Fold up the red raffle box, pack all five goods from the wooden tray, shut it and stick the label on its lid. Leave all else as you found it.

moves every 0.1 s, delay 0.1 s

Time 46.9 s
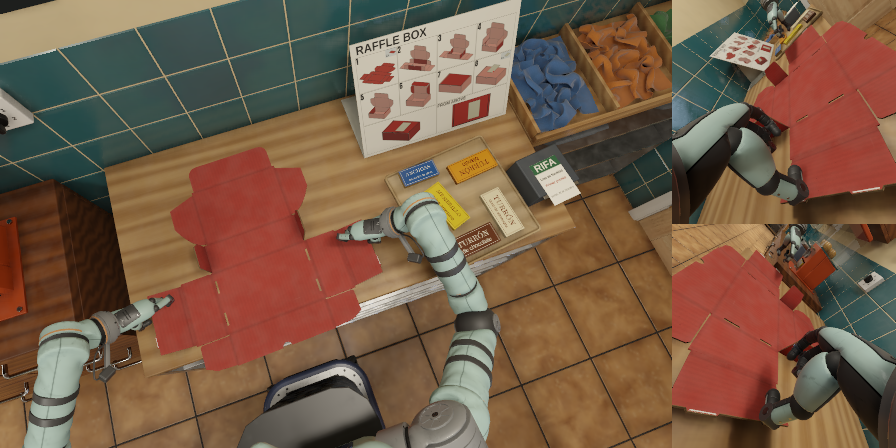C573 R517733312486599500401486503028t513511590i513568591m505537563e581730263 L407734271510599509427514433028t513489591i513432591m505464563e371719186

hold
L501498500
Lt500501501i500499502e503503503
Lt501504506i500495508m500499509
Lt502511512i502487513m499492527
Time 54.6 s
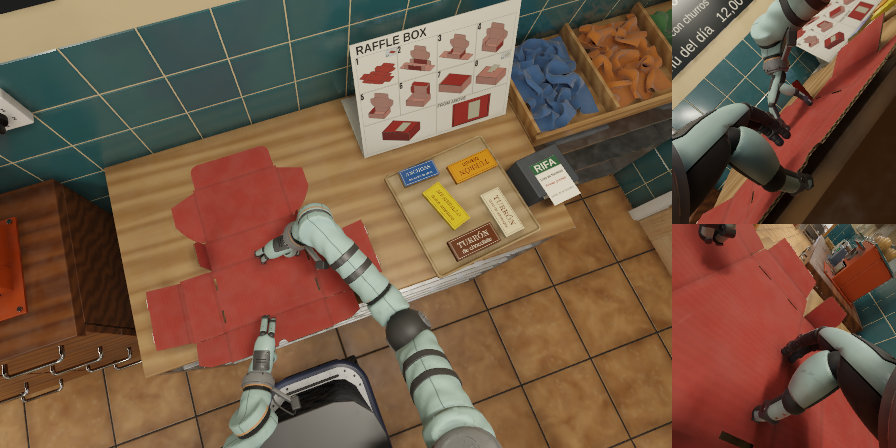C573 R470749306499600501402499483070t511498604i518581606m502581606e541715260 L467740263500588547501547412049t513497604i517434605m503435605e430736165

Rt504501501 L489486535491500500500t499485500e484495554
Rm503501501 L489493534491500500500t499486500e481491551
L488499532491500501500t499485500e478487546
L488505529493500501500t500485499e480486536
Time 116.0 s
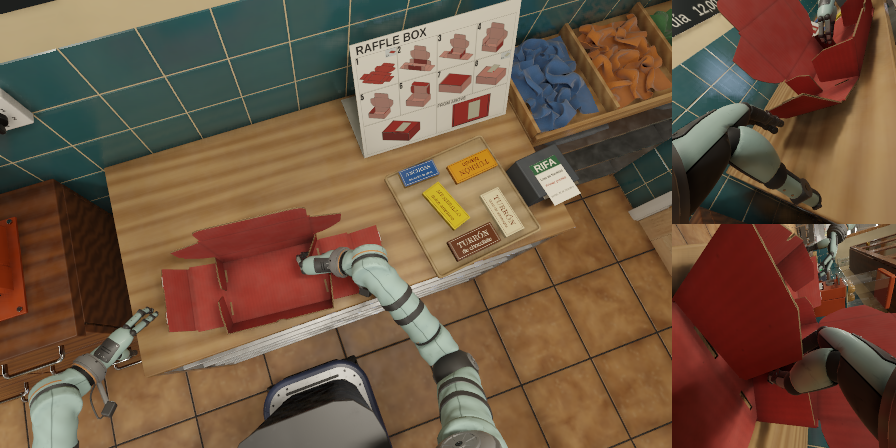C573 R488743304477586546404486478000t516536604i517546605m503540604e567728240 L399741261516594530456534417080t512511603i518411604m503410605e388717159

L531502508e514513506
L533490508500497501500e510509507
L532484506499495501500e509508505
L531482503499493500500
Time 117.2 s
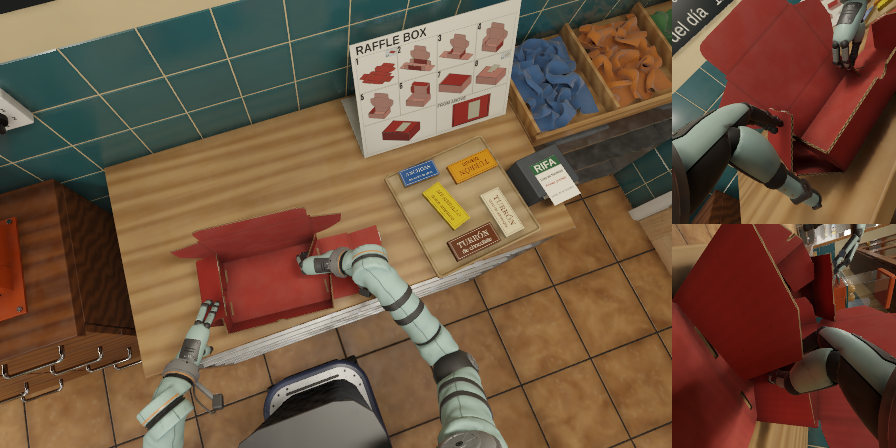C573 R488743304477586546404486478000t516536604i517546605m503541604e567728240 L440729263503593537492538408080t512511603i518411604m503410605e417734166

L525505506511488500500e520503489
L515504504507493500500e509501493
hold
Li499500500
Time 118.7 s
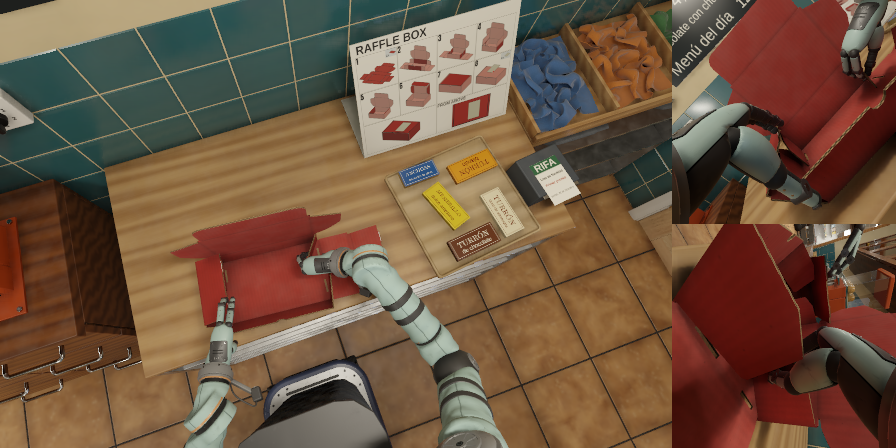C573 R488743304477586546404486477000t515536604i517546605m503541604e567728240 L448730266497587549506549413080t512511603i518410604m503410605e429736162

hold
Ri498474485
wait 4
Lm500500499
hold
hold
hold
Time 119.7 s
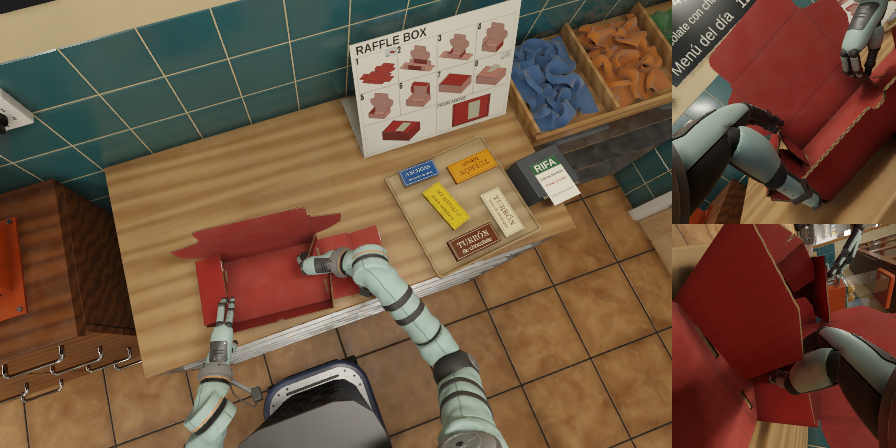C573 R488743304477586546404486477000t515536604i517546605m503541604e567728240 L448730266497587548506549413080t512511603i518410604m504410605e429736162

hold
hold
hold
hold
hold
Lm500501501
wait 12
Lm500500499
Lm500500499
hold
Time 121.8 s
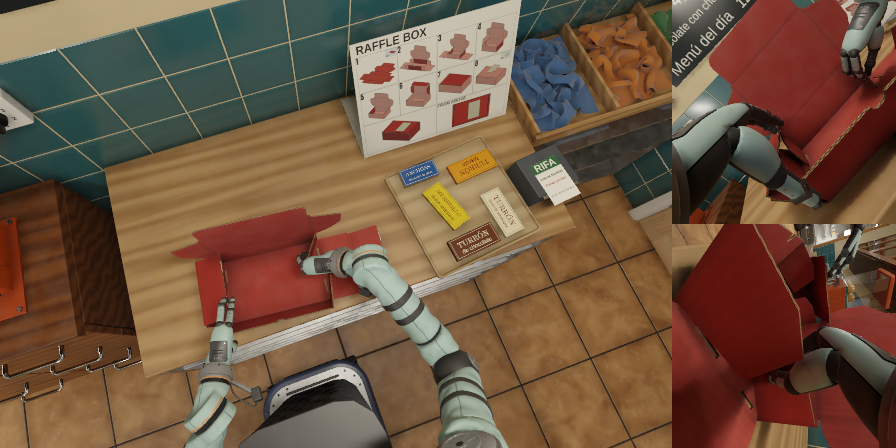C573 R488743304477586546404486477000t515536604i517546605m503541604e567728240 L448730266497587548506549413080t512511603i518410604m503411605e429736162

Lm500500501
Lm501500501
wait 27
Lm500501500
hold
hold
hold
hold
Lm501500500
hold
hold
hold
hold
hold
hold
hold
hold
hold
hold
hold
hold
Ri498474484m502491496
hold
hold
Ri498475485m503490494
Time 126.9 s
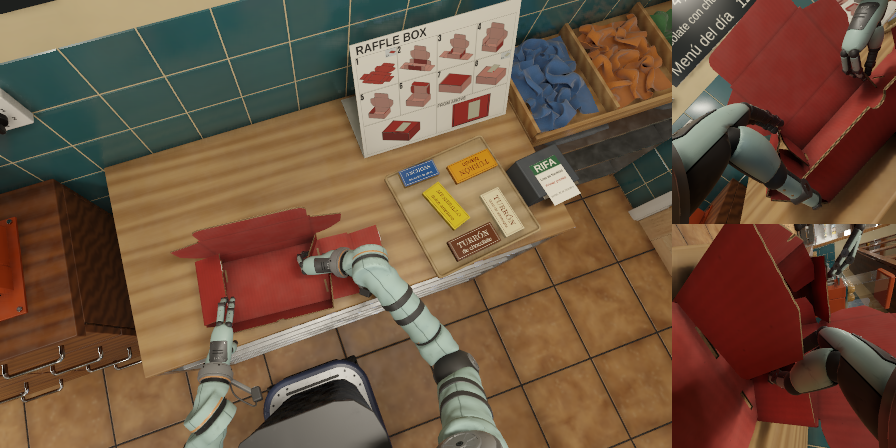C573 R488743304477586546404486477000t515536604i517546605m502540605e567728240 L448730266497587548506549413080t512511603i518410604m503410605e429736162

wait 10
Lm500500501
hold
hold
hold
hold
hold
Lm500501499
hold
hold
hold
hold
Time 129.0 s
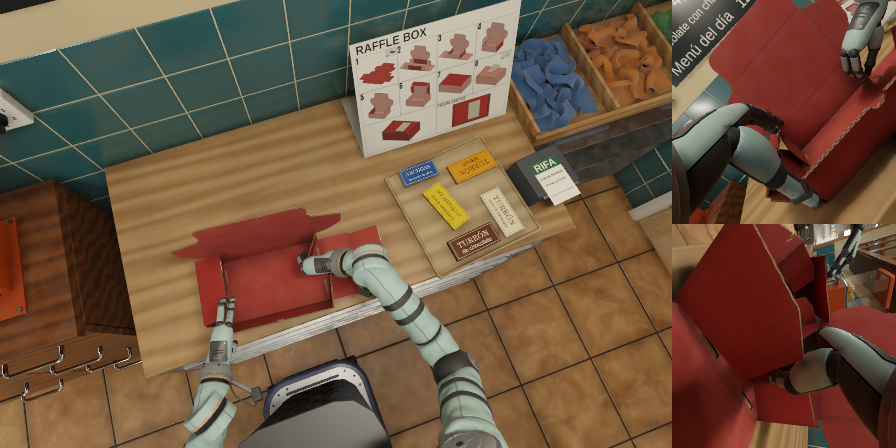C573 R488743304477586546404486477000t515536604i517546605m502540605e567728240 L448730266497587548506549413080t512511603i518410604m504410605e429736162

Lm501500500
hold
hold
hold
hold
Lm500500501
hold
hold
hold
hold
hold
hold
hold
Lm501501500
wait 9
Lm500500499
hold
hold
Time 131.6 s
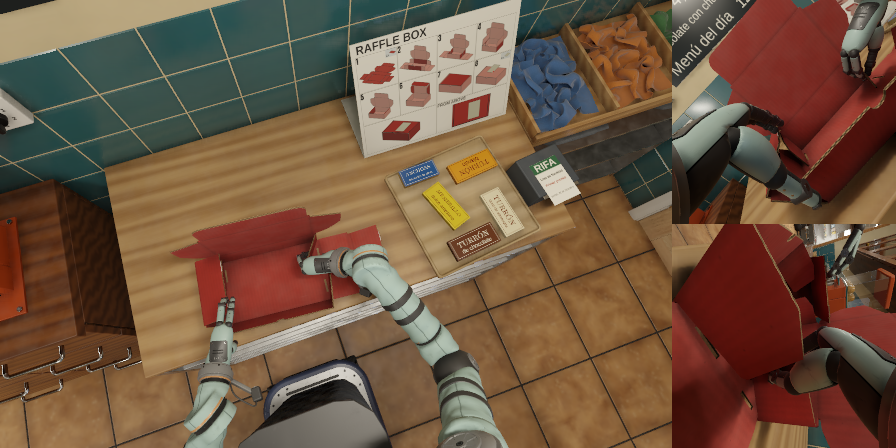C573 R488743304477586546404486477000t515536604i517546605m502540605e567728240 L448730266497587548506549413080t512511603i518410604m504410605e429736162

hold
Lm500500501
hold
hold
hold
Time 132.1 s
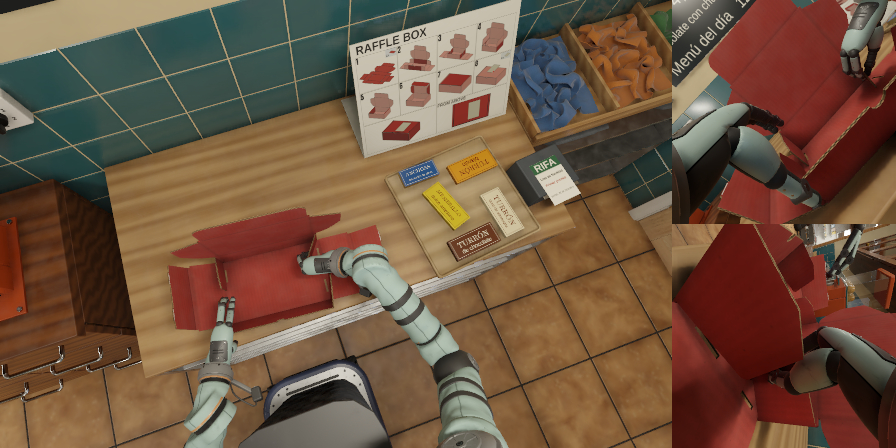C573 R488743304477586546404486477000t515536604i517546605m502540605e567728240 L448730266497587548506548413080t512511603i518410604m504411605e429736162

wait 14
Rt492531481i498474484m502489493
hold
L498499501
Rm501491495 L484491500498505500500
L467481498495511500500
L458480497494515500500
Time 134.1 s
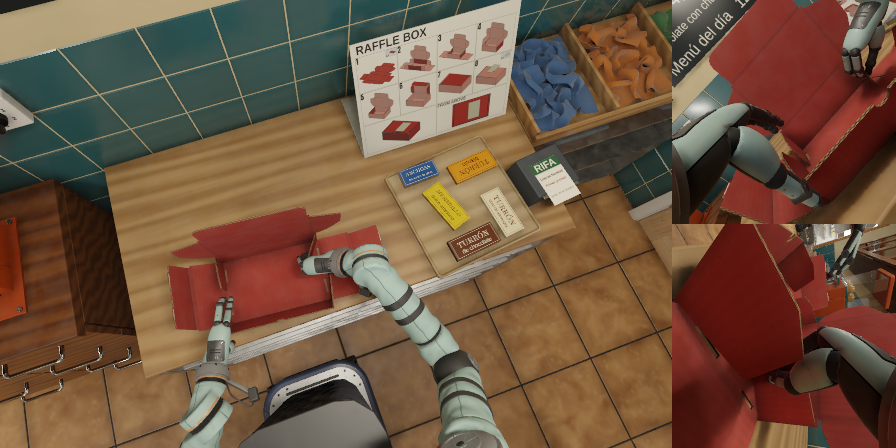C573 R489743304477586546404486477000t515536604i517546605m503541605e567728240 L445729266498588547503547412080t512511603i518410604m504411606e425736163

Rm502489493 L455485497494516501500
Ri498475485 L455491496495516501500
L455495496495516501500
Rm501490494 L454501497495515501500
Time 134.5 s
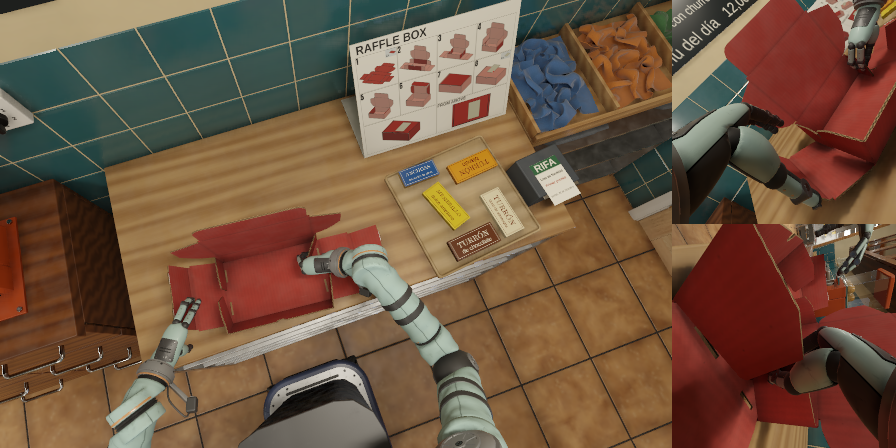C573 R488743304477586546404486477000t515536604i517546605m503540605e567728240 L427723264507592539481540410080t512511603i518410604m504411606e396724164

L453506497496514501500e465463488
Ri498474484m501491495 L453510497496513501500e476471491
Rm500493496 L455512497496512501500e482477496
L470508498497507500500
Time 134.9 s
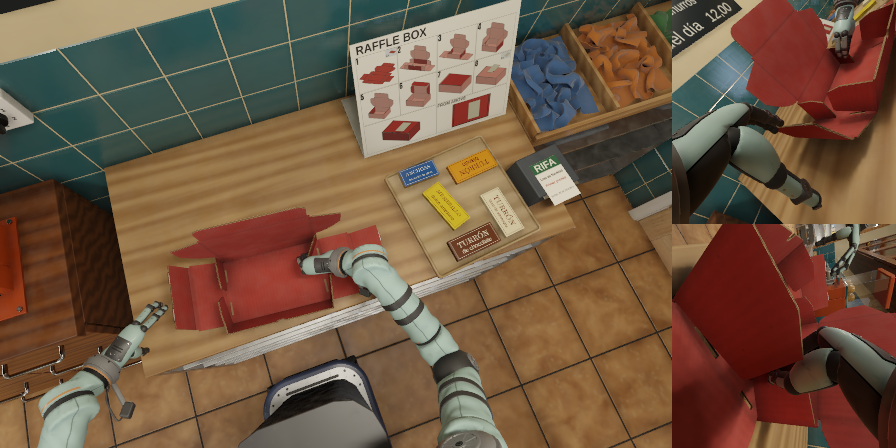C573 R488743304477586546404486478000t515536604i517546605m503541605e567728240 L403726261514595529459532415080t512511603i518410604m504411606e378705159

Ri498475485m501490493 L489502500499503500500
Rm499493496
L502499500
hold
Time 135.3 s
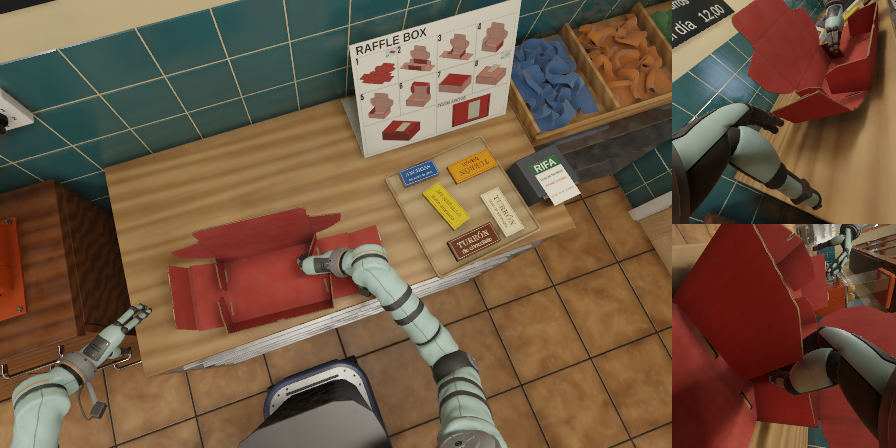C573 R488743304477586546404486478000t515536604i517546605m505541605e567728240 L398728261515595528454531417080t512511603i518410604m504411606e377704160

Rm502489493
Rm503488492
L501499500
Rm502489493
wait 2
Rm501490494
hold
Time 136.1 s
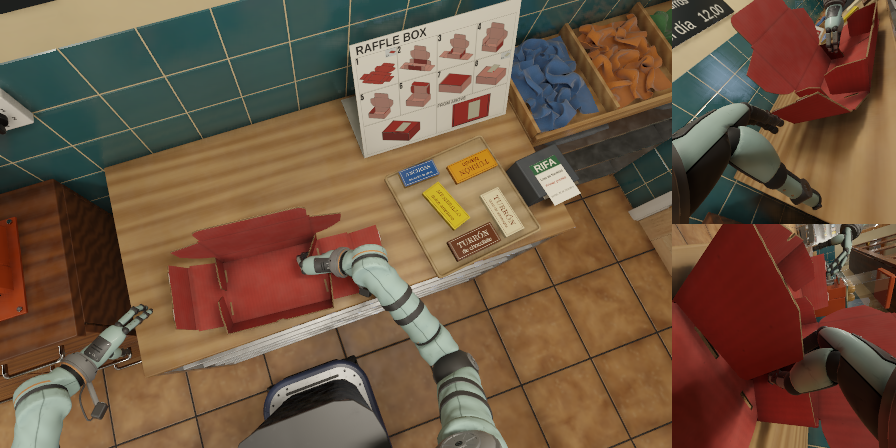C573 R488743304477586546404486478000t515536604i517546605m503541605e567728240 L398728261515595527455531417080t512511603i518410604m504411606e377704159

hold
Ri498474484m500492495
hold
Rm499493496
hold
Ri498475485
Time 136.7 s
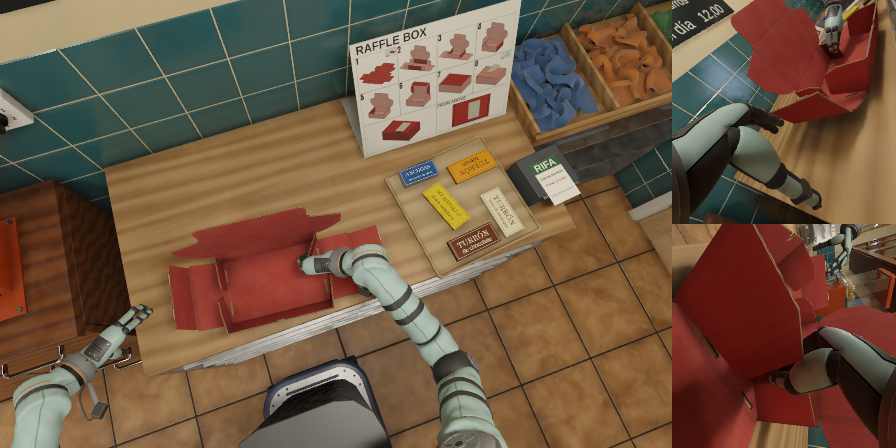C573 R488743304477586546404486478000t515536604i517546605m505541605e567728240 L398728261515595527455531417080t512511603i518410604m504411606e377704159

Rm501490493
Rm502489493
hold
Rm500491495
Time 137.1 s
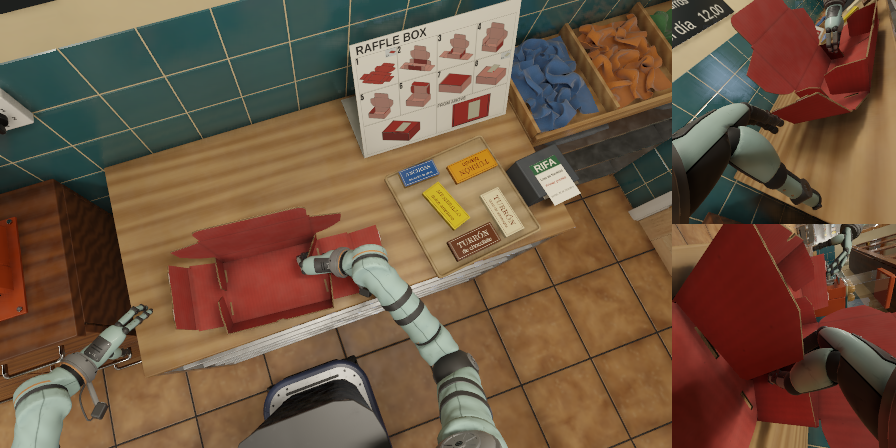C573 R488743304477586546404486478000t515536604i517546605m504541605e567728240 L398728261515595527455531417080t512511603i518410604m504411606e377704159

hold
Ri498474484m500492495
Ri498476486m497496498
hold
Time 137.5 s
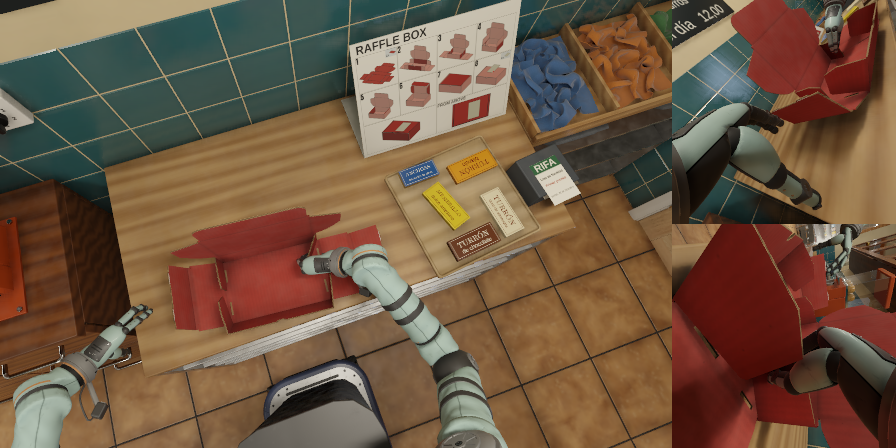C573 R488743304477586546404486478000t516535604i518546605m507541605e567728240 L398728261515595527455531417080t512511603i518410604m504411606e377704159

Rm498494497
Rm500491495
Rm500490494
Ri498474485m499491495
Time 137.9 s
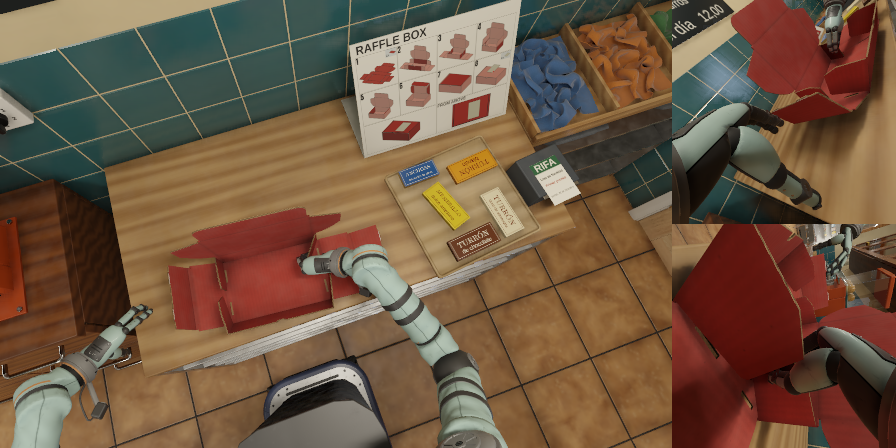C573 R488743304477586546404486478000t516536604i517546605m506542605e567728240 L398728261515595527455531417080t512511603i518410604m504411606e377704159

Ri498475485m498494497
Rm498493496
Rt493530481m501488492
hold
